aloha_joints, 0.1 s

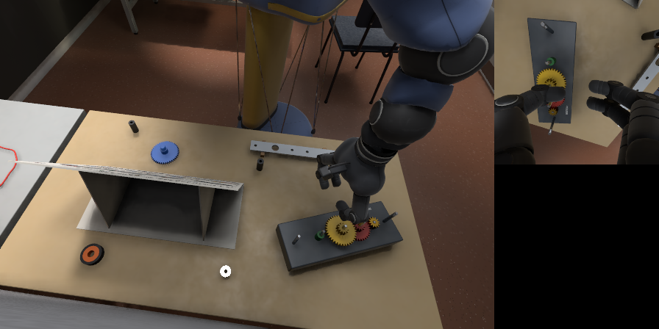R joints -12 121 -23 111 -47 17 -26, 503 -734 966, -1 0 -100, -77 64 1, 34, tips 0 -29 158, 15 28 160, -15 28 160. Torso joints 721. Base. Camera 465 -1059 1472, -29 45 -85, 80 59 4
[-0.205, 2.118, -0.393, 1.938, -0.823, 0.298, -0.448, 0.22, 0.000, -0.029, 0.158, 0.015, 0.028, 0.160, -0.015, 0.028, 0.160, 0.721, 0.000, 0.000, 0.000]

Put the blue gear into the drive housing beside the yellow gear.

[-0.104, 2.138, -0.504, 2.040, -0.802, 0.261, -0.426, 0.22, 0.000, -0.029, 0.158, 0.015, 0.028, 0.160, -0.015, 0.028, 0.160, 0.721, 0.000, 0.000, 0.000]
